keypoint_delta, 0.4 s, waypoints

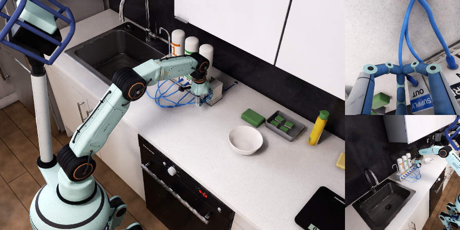R 140 1122 1213, 13 99 8, 36 -12 92, 4, tips 0 -11 133, 10 3 133, -9 1 133. Base. Camera 2080, 0 71 71, 100 0 0

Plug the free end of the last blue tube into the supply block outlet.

R507500506500499504496500496t500511492i484494489m514496489 B500500500
